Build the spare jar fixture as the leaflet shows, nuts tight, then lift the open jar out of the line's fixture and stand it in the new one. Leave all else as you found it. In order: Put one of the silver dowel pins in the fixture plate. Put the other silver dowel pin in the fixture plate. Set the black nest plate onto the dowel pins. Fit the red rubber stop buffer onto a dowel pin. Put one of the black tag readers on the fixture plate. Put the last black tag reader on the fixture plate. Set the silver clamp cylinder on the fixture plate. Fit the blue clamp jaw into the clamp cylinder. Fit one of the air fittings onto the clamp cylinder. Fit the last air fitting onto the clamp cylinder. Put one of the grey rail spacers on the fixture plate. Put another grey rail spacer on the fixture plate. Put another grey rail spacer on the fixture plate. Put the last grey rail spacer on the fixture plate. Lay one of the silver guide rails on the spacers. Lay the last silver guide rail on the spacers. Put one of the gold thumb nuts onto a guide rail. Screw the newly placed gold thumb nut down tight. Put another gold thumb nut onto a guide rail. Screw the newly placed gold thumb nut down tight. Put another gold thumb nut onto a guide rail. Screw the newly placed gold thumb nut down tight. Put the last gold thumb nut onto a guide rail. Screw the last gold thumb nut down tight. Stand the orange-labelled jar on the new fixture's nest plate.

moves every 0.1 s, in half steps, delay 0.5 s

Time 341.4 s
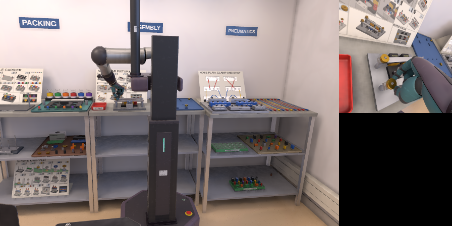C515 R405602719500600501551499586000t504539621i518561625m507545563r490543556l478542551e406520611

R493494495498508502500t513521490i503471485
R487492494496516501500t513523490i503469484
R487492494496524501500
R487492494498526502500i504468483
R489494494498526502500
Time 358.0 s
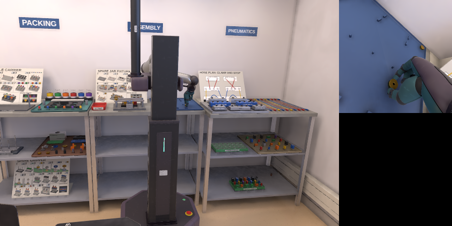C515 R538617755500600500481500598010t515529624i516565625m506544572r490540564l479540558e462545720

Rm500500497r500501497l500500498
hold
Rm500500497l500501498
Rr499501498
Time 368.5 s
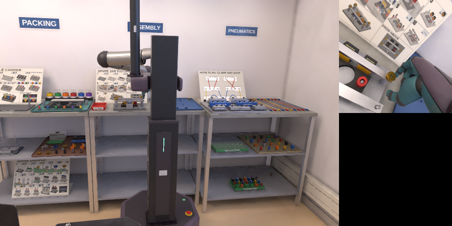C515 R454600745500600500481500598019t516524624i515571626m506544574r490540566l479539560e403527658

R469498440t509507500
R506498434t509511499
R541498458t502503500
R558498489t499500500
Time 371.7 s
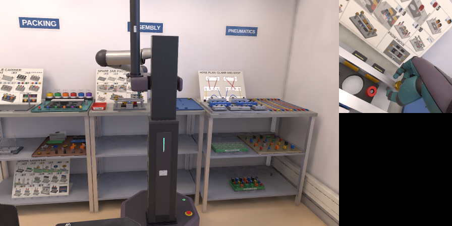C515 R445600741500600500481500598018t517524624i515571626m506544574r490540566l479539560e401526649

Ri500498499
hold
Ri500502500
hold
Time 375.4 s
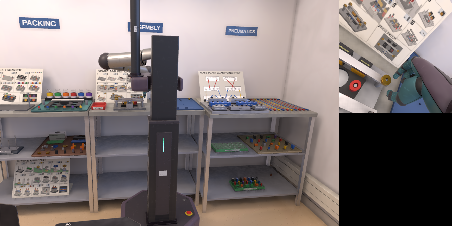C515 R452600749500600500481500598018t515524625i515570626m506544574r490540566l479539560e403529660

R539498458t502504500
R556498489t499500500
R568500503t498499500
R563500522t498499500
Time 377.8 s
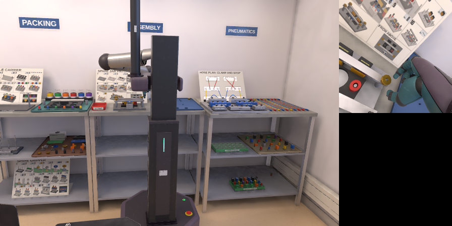C515 R452601749500600499481500598018t515524624i515569625m506544574r490540566l479539560e404531659

R539498458t502503500e499512482
R556500489t499500500
R568500503
R563500522i499496499
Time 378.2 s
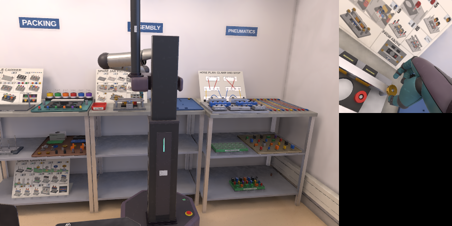C515 R444600748500600500481500598024t512518625i515571625m506544574r490540566l479539560e402528651

R534500556t499499500i499491499
R494498564i500493499
R466498539i500499500
R450498508e492488470
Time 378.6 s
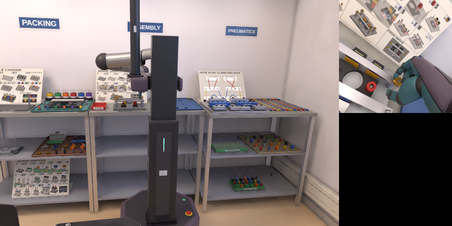C515 R447600742499600500481500598021t516524625i516576626m506544574r490540566l479539560e402531651

R436496494e489486452
R443498473t505503500e489488440
R469498440t510507500e489492425
R506498434t509511499
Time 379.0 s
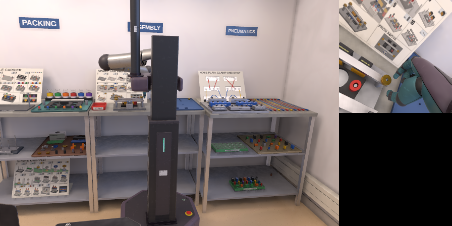C515 R452601749500600499481500598018t515523624i515569625m506544574r490540566l479539560e404531659

R539498458t502503500
R558498489t499500500
R568500503t498499500
R565500524t498499500
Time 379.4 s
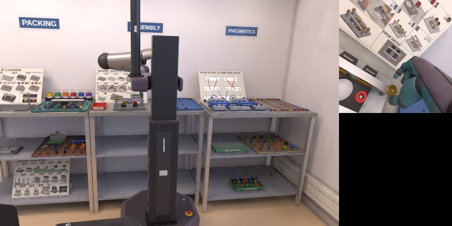C515 R444600748500600500481500598023t513518625i515570625m506544574r490540566l479539560e402529651

R534500556i499491499e512514565
R494498564i499493499
R466500537i500499500
R448498508
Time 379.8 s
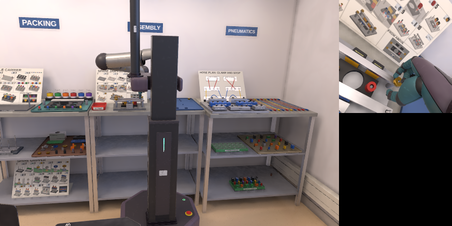C515 R447600742499600500481500598021t516524624i516576626m506544574r490540566l479539560e402531651

R436498494
R443498473
R467498438t512504501e490492424
R491498426t516509500
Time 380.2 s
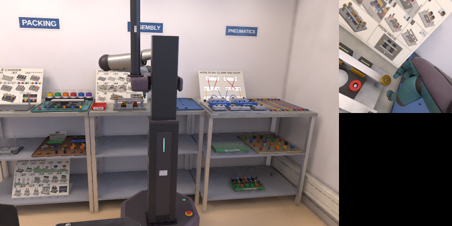C515 R452600749500600499481500598018t515523624i515569625m506544574r490540566l479539560e404532659

R511498441t505505500
R513498468t500501500
Rt498499500
Rt498499500
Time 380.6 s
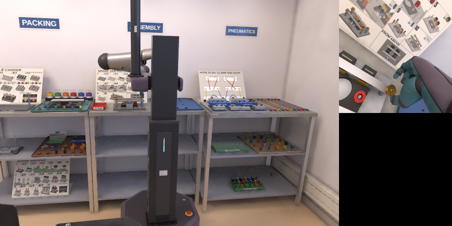C515 R445601748500600499481501598025t508517625i515570625m506544574r490540566l479539560e402529651

hold
Rt499500500
R512498504
R528500516
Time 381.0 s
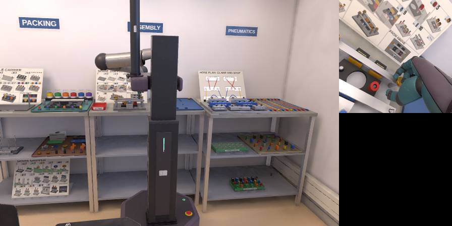C515 R445600739500600500481500598018t517524625i515570625m506544574r490540566l479539560e402530645

R548500520
R569498515
R568498529i498505501
R552498565i496506501e513518571
R527500571i494501499
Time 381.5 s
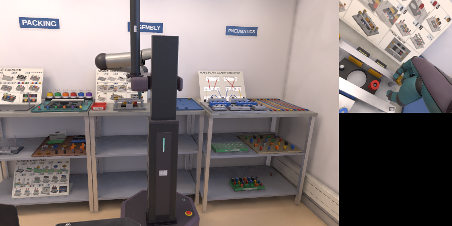C515 R445600739500600500481500598018t515523624i516570625m506544574r490540566l479539560e402530646

R473500540i497497499
R444498506i499498500
R432498492i500498500
R451498486500488500500
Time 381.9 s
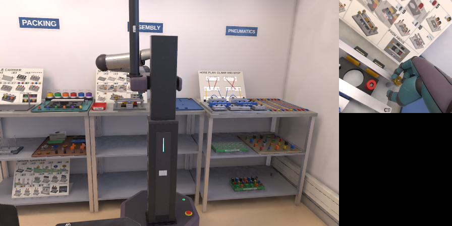C515 R450600743499600500479500598022t515523624i519577627m506544574r490540566l479539560e403533656

R492500474500464502500t513503501e504528501
R519500471502444502500t517508501
R532500477502432500500t511510499
R522500487502438500500t501501500i500494500
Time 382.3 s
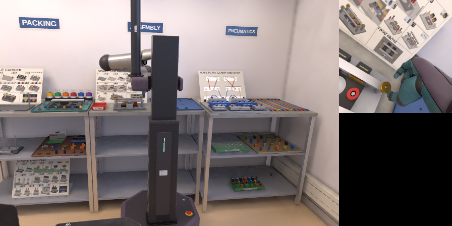C515 R449600750500600500482500598020t507522624i514572626m506544574r490540566l479539560e403531656

R511500494t497498500
R505502497500478502500t496497500i500494500
Ri500496500
Rt499508499i501492498m500500499l500500499
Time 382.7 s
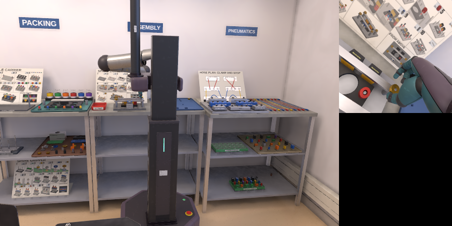C515 R447601746500600499463501593019t517523625i515571626m506544574r490540566l479539560e404536658

Rt501518496i503483494m500500497r500500497l500500498
Rt502527492i504475490l500500497
Rt503524492i505474489m500500497r500500497
Rt503525491i505473488m500500497r500500497l501501497
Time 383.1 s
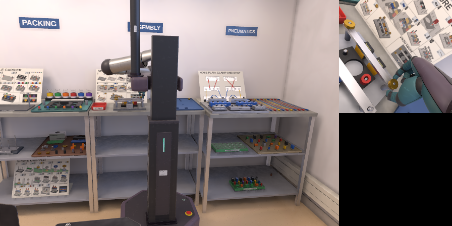C515 R448601745500600500443500582018t516522624i515566626m506544574r490540566l479539560e406539663

R505500497m500500497r500500497
Rm500500497r500500497l501501498
Rm500500497r500500497l500500498
hold
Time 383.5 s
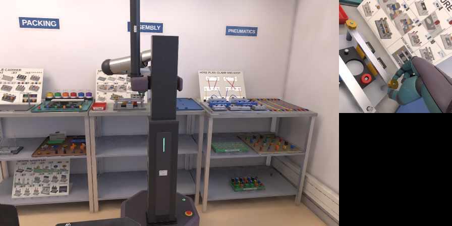C515 R448601746500600500443500582010t515529624i515563625m506544572r490540563l479539557e406539663

Rm500500497r500501498l500500498
hold
R503500496500506500500m500500497r499501499l500501499
R503500496500518500500
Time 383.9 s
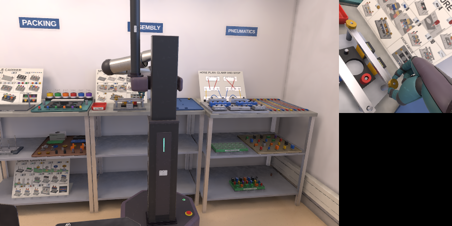C515 R448601746500600500443500582009t515530623i517563625m506544567r491540559l479540553e406539663

R503500496500528500500m500501499r499501499l500501499e490486472
R503498496500534500500
R503498496500538500500
R503498496500540500500t506524491r500502499l500501500
R505500497500540498500e490478462
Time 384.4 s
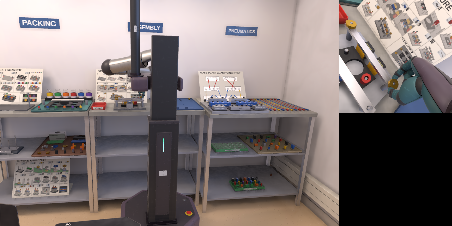C515 R448601746500600500444500583009t515530623i517563625m506544564r490541557l479540552e406539663

R505500497500538498500
R507498497500538498500
R507498497500540498500
R507498497500536500500t507524491i502474489
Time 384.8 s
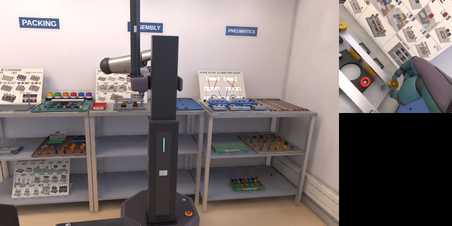C515 R448601745499600500460500591009t513530623i518563625m506545563r490542557l478541551e404535658

R502498498500494500500
hold
Rt509523491i502473488
hold
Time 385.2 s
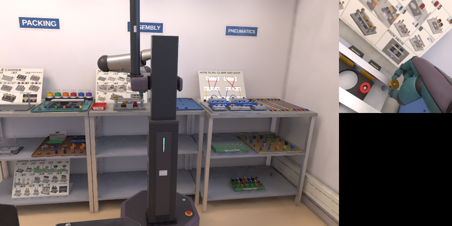C515 R448601745500600500479500598009t513530623i518563625m506545563r490543556l478542551e402531652

hold
R509498497500508500500t507529488i504470486
R511498496500516500500t508535484i506465482
R511498496502522498500t508536483i507464481
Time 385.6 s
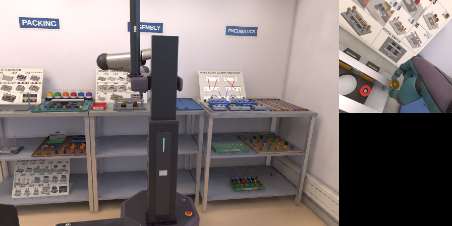C515 R448601745500600500481500598009t515530623i518563625m506545563r490543556l478542551e402531653

R511498496502526498500i506463480
R510498498500526498500
R510498498500528500500
R510498498500528500500e496474487
